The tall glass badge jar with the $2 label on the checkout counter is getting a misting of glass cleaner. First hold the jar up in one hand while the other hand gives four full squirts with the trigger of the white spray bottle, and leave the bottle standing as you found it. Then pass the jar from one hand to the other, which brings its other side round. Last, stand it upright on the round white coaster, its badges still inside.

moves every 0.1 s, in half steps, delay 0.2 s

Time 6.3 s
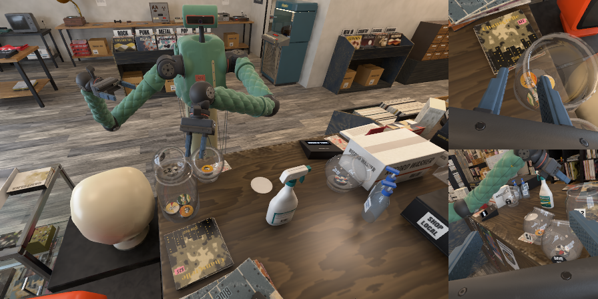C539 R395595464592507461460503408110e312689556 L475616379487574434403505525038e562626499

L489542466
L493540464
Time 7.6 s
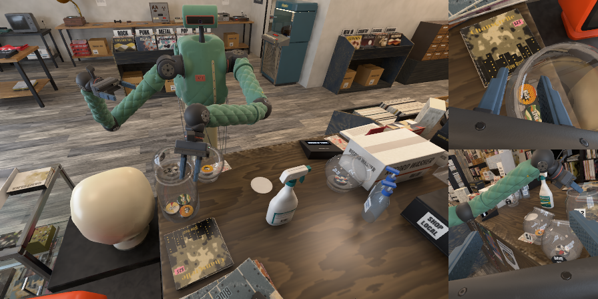C539 R395595463592507461460503408110e312689556 L471630367487575435403506525021e553629498

L501496504
L501490504
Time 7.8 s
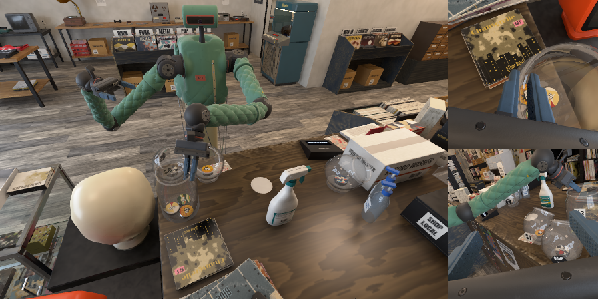C539 R395595463592507461460503408110e312689556 L472630367488575435403506525011e553629498

L501480504
L501464504500500504500
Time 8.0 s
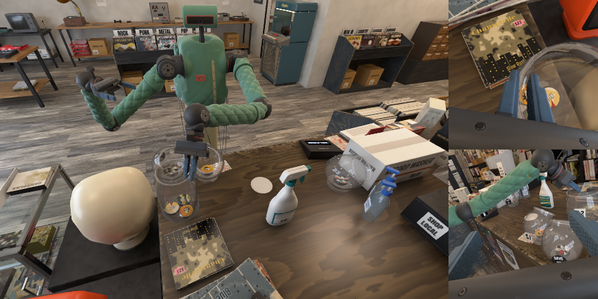C539 R395595463592507461460503408110e312689556 L472630367488575435404507525011e553629498

L502446506
L502428506
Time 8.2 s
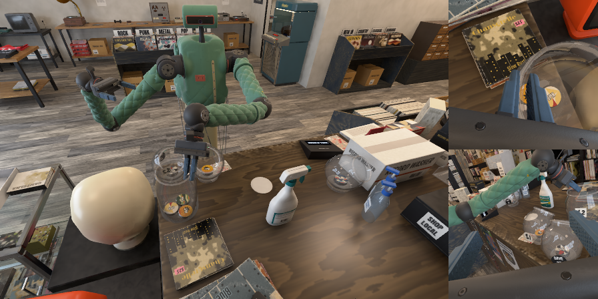C539 R395595463592507461460503408110e312689556 L471628367488575435403507525010e553627497

L500412506
L500408506500500504500
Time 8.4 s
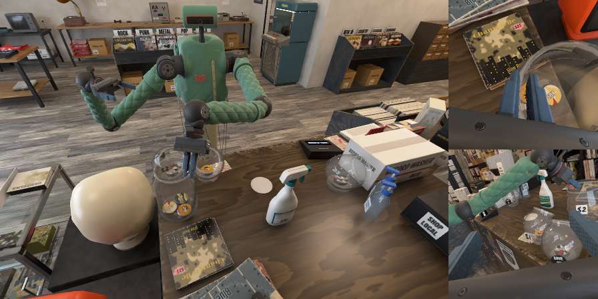C539 R395595463592507461460503408110e312689556 L472623367488575435403506525010e553623497

L500416506
L501428504
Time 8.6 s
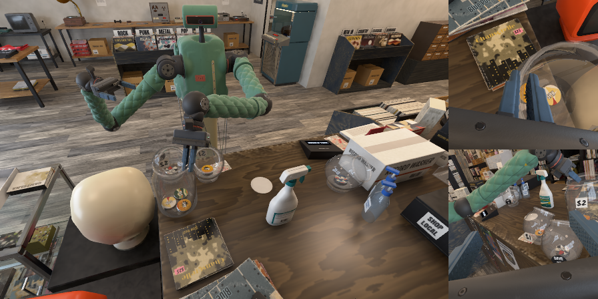C539 R395595463592507461460503408110e312689556 L472615367488575435404506525010e552618496

L501444504
L501460504
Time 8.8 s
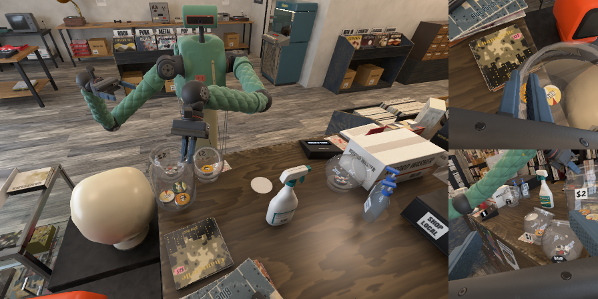C539 R395595464592507461460503408110e312689556 L471607367487575435403506525010e551613496

hold
L502490506
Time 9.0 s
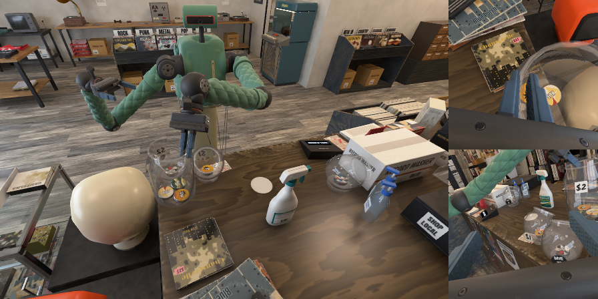C539 R395595463592507461460503408110e312689556 L471602367487575435403506525010e550611496

hold
hold
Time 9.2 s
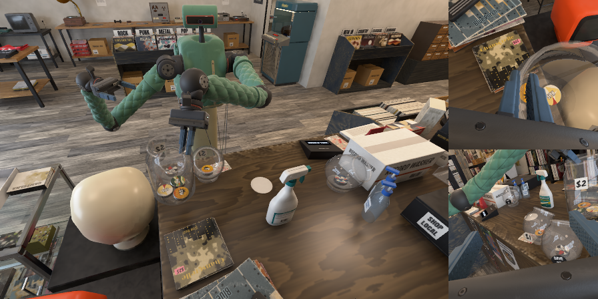C539 R395595463592507461460503408110e312689556 L471601367487575435403506525010e550611496

hold
hold
L502492506
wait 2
L503476507500498504500
R505498502 L503454507500496504500e471480496
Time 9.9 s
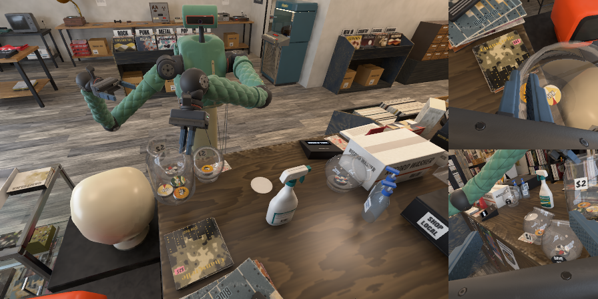C539 R395595463592507461460503408110e312689556 L472601367487575435403506525010e550610496

R521498494500504500500 L506430511499494503500e466462494
R541500483501506502495 L510418515501492502500e466452495
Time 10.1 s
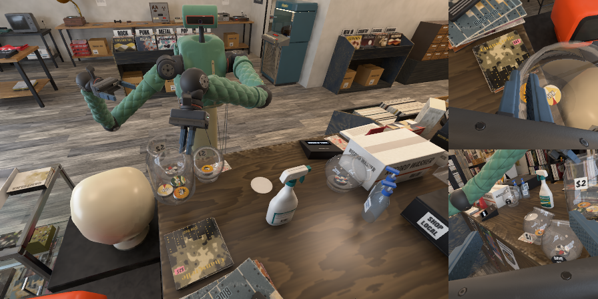C539 R395595463592507461460503408110e312689556 L472599367487574434403505524010e550609495

R564504470500510504500 L531410527499490503500
R583506460500512504491 L551412541500488504500
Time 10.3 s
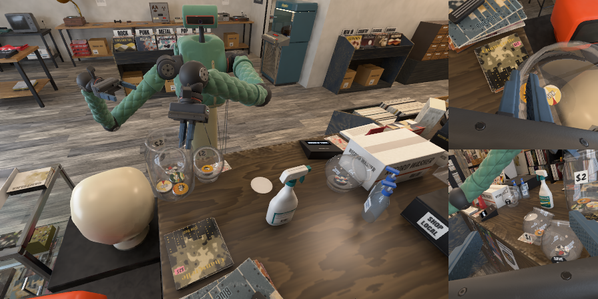C539 R398595462591507459459503409110e311687555 L472592368489575434403506522010e548604495

R595508456501514504500 L576436550499490503500
R598508453501516504497 L590460558499492503500
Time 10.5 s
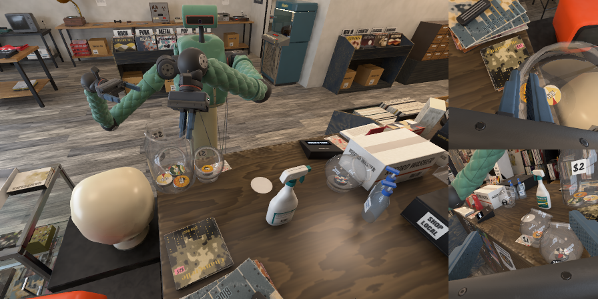C539 R405596458589509456456502410101e309683552 L475583371492575434402505519010e552600496

R595508452501516504500 L596484562499492503500
R596508449501516504496e503448428 L597492564499492503500e577534518
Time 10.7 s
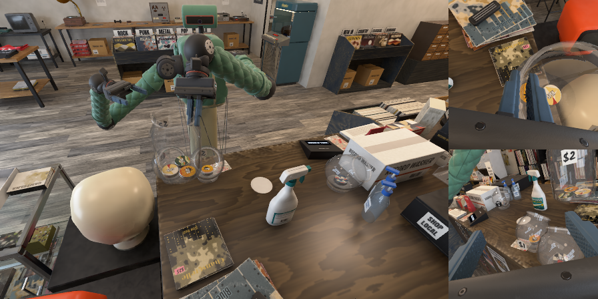C539 R414597453587510452451502413098e307676547 L483578376494575434401506515010e560600498

R591508453501516504500e514454422 L590498563e570536521
R586510455501516502496e530474420 L586498560500496504500e569534524
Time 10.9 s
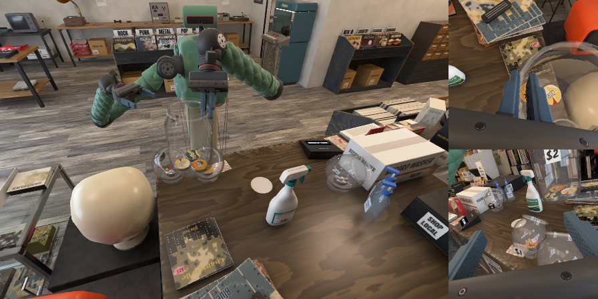C539 R425598448584512447447502416094e306669540 L494577383496575433401505513010e570603500

R588510455501516502500e561504407 L593496559500494504500e572530527
R594510454501514504497e594536397 L598498557499494503500e571528529
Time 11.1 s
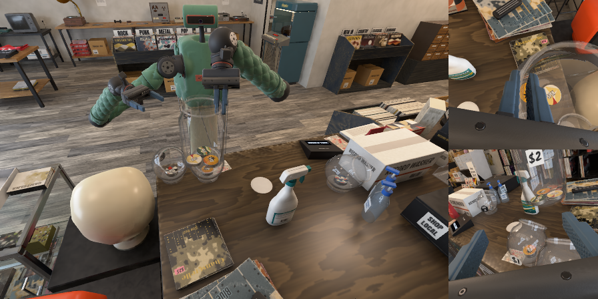C539 R434600442581513443442502419090e308665532 L502577388497574433401506511010e579606503

R600508452501514504500 L604498551499494503500e569526532
R598508453503516503496 L607500546501494502500e563524532
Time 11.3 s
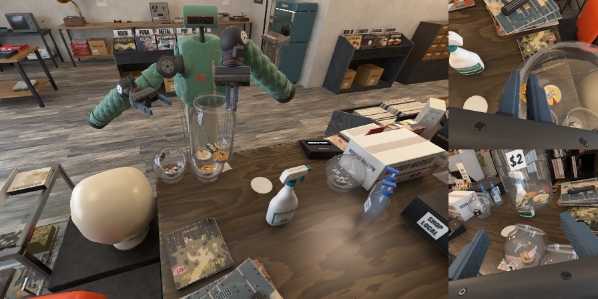C539 R443601437578514438438502422087e317668522 L512577394498574433401505509010e588609507

R597512451503516503500 L612500537501494502500
R595510452501516504497 L613498528499494503500
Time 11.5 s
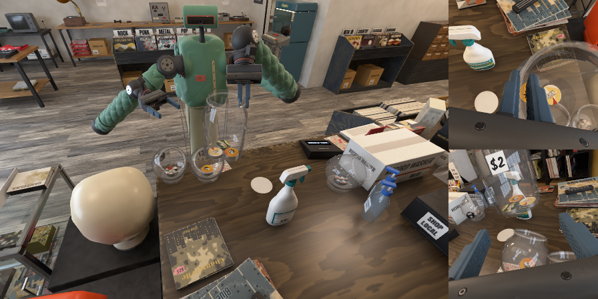C539 R453603432574515435434502425083e329673512 L522577399499574433400505507010e595611511

R596514454501516504500 L613498518499494503500
R596512454503516503500 L614498509499494503500
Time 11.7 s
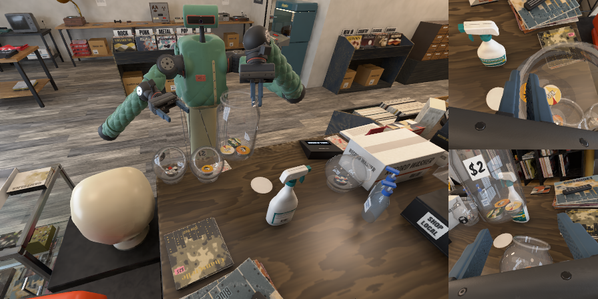C539 R463604427570517431430502429080e341676505 L534578402500575434400505505010e603612515

R593512452503516503500 L611498499499494503500
R595512452503516503500 L610498491499494503500
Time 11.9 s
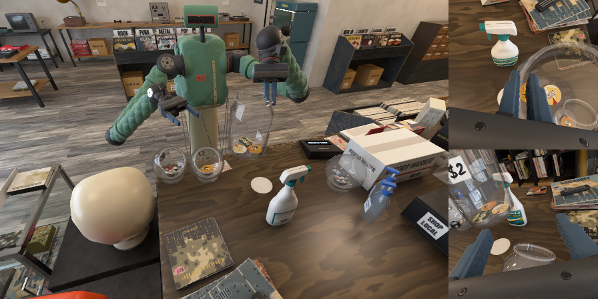C539 R473606422566518427426501433080e353679498 L546578403502575433400505503010e609613520

R594514454503516503500 L606496482499494503500e521504516
R594514454503516503500 L606494475e512504508
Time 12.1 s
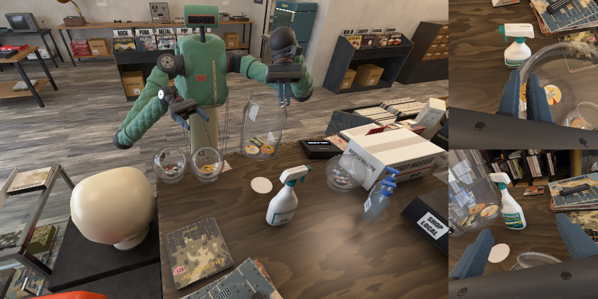C539 R482608416562520424422501437080e366681493 L558579403503574433400505501010e614613523

R595514452503516503500 L608496468499496503500
R593514452503516501500e609496466 L604498465501496502500
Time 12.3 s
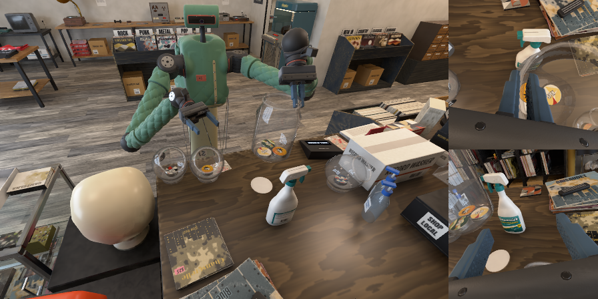C539 R492609411557522421419501441080e377681488 L569579400505574433400505499010e616614525

R580512462503512501500e556460460 L587496470499496503500
R562506473501510502500e488402445 L566494477499496503500
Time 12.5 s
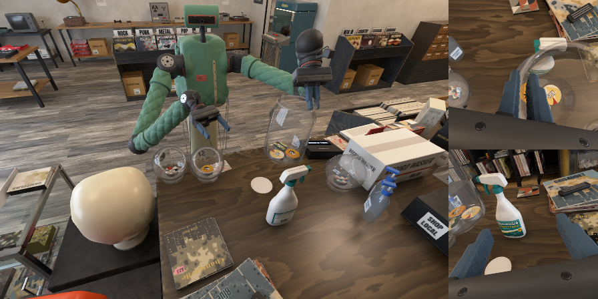C539 R502611406553523418416501446080e388681485 L580580396506574433400505498010e618613527

R547502476501508502500e453360436 L552492480
R542506476503508501500e458346439 L549492482501498502500
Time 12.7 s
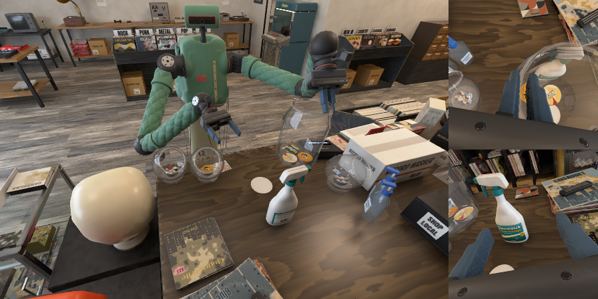C539 R511613402549524416414501450080e388672480 L590580392506574433400505496010e618612527

R545510472503508501500e480346446 L552494480
R551510470503510501500e508356452 L560496478499496503500
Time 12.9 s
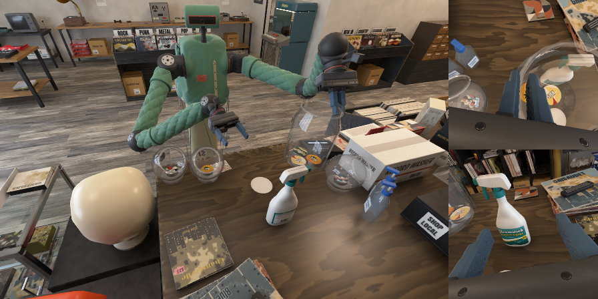C539 R516614399546525415412500452080e383657473 L595580390507574434400505495010e619611527

R556510468503510501500e535384461 L566496477
R568512464505510502500e562402466 L578496473499496503500
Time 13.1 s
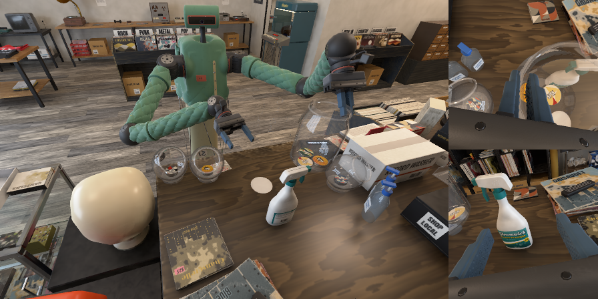C539 R522615396543525413411500455080e383641468 L601580388507575434400505495010e619609527

R580514457505512502500e589412469 L588494467499496503500
R588514455505514502500e614434475 L584496469499496503500
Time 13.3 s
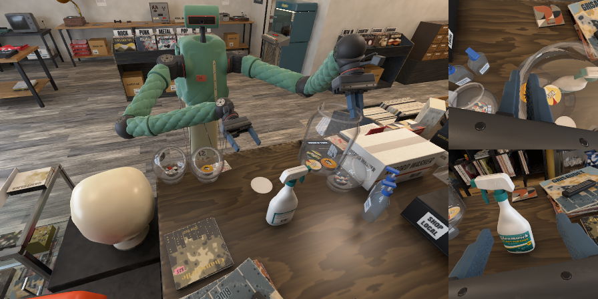C539 R528617392540526412409500459080e388631465 L609581385508574434400505493010e618608527

R592516455504514500500e628460482 L573496473
R583516460504514500500e624476490 L551494483501498502500
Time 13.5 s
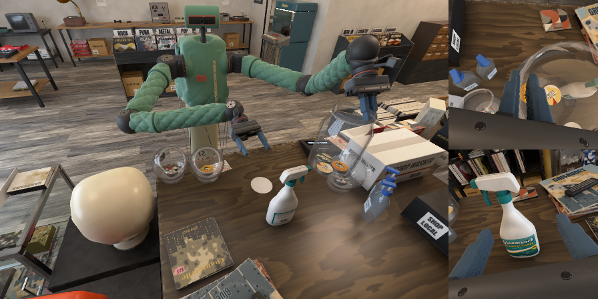C539 R537619387535528411407500463080e398622462 L618581381509574434400505492010e617605526

R572514465503512501500e614484496 L533492490501498502500
R552508474503510501500e594480499 L511488496
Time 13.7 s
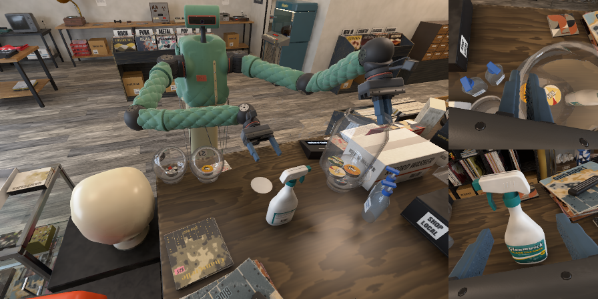C539 R546621382531529409405500468080e409619461 L626582378510574434401505491010e616602525

R536504482503506501500e573474501
R516498492e543476501
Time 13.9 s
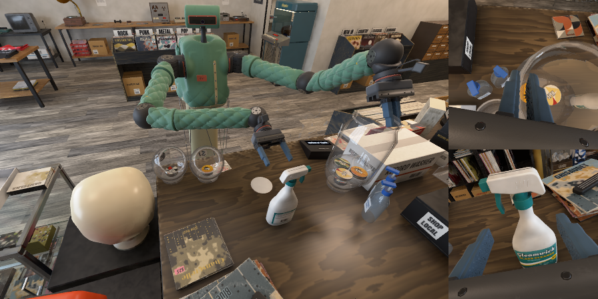C539 R554622378527530408404500472080e418616461 L630582376510575434401505490010e615601524

hold
L495492504
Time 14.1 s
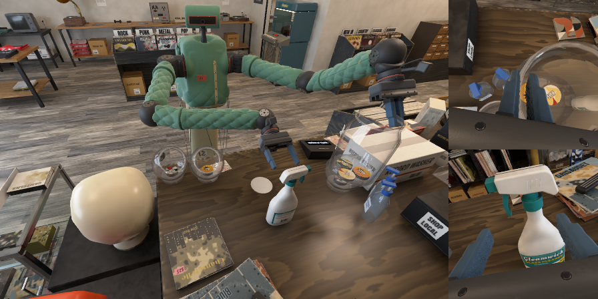C539 R557623377525531408403500474080e421612461 L630581376510575434401505490010e615601524

hold
hold
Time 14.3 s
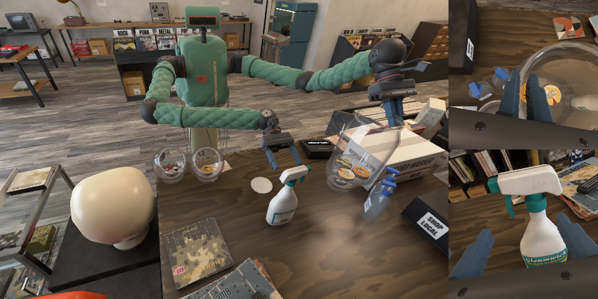C539 R557623377525531408403500474080e421612461 L630581377511575434401505490010e615601524

R499498503 L497494503
R497496503 L495494504
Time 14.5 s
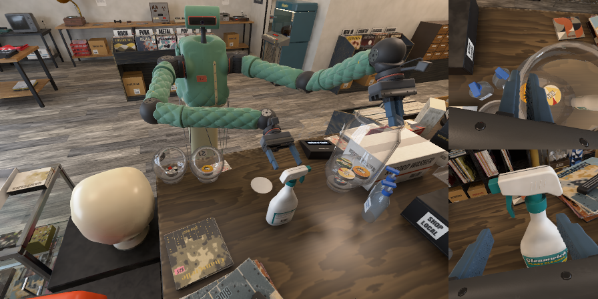C539 R558623377525531408403500474080e421612461 L630581377511575434401505490010e615601524

R495494504 L490492502
hold
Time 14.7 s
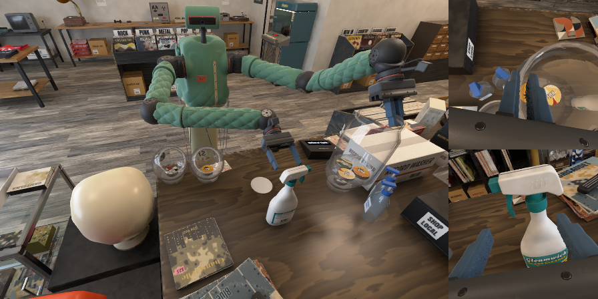C539 R558623377525531408403500474080e421612461 L630581376510575434401505490010e615601524

hold
R497496503
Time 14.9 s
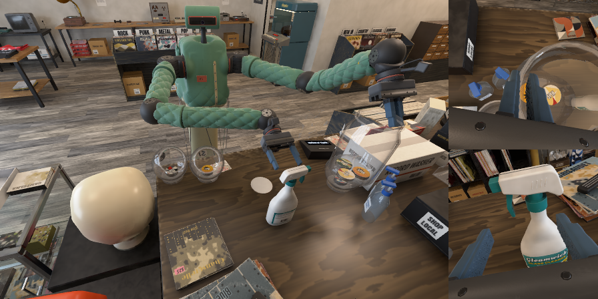C539 R558623377525531408403500474080e421612461 L629581376510575434401505490010e614601524

hold
R498498501
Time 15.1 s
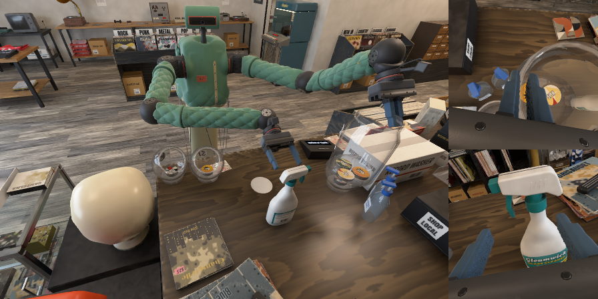C539 R557623377525531408403500474080e421612461 L629581376510575434401505490010e614601524

R495504487e520494501
R495512470e524484502
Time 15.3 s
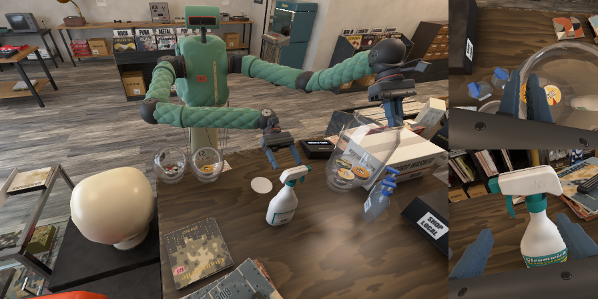C539 R558623377525531408403500474080e421612461 L629581376510575434401505490010e614601524

R498514454e533488503
R506518447 L495494504499500503500
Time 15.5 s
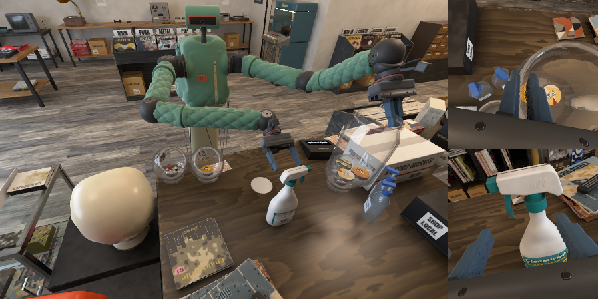C539 R557624374525531408403500474080e421609461 L629581376510575434401505490010e615601524

R509514443
R510514447
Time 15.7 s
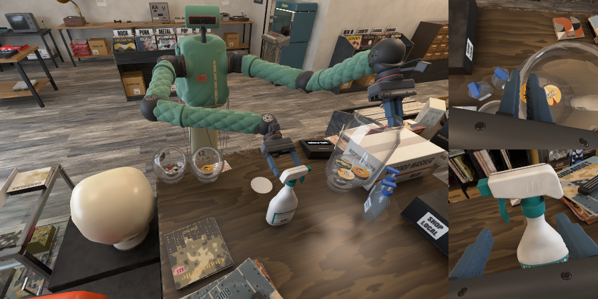C539 R558627368525531408403500474080e424608461 L629582376510575434401505490010e614601524

R507510461e553512506
R505506473499500498490e547500506
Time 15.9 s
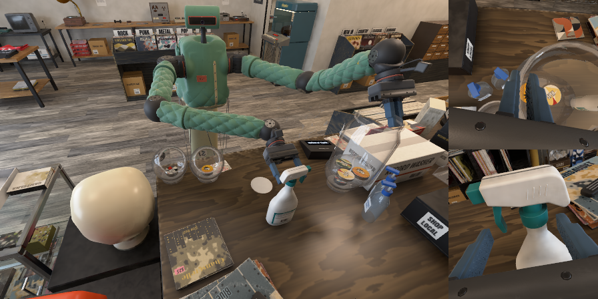C539 R560629362525531408403500474080e428610462 L629582376510575434401505490010e614601524

R497492486
R495484498500500500474
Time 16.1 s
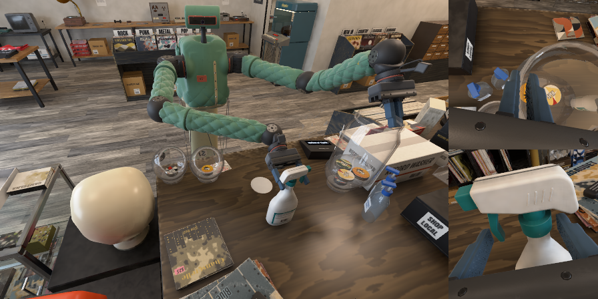C539 R561630358525531408403500474080e430608462 L629582376510575434401505490010e615601524

R490486502
R490488502
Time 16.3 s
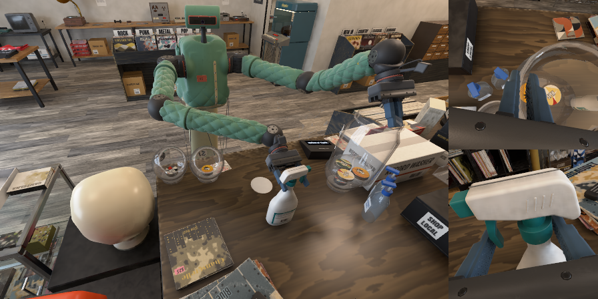C539 R560629358525531408403500474057e430607462 L629581376510575434401505490010e615601524

hold
R494492502500500500495
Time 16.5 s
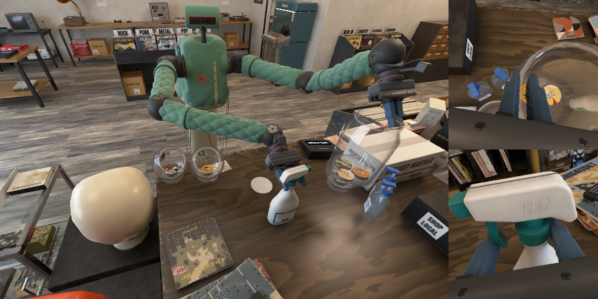C539 R560629357525531408403500474057e429607462 L629582376510575434401505490010e615601524

R497492503500500500490
R497492503498500501490
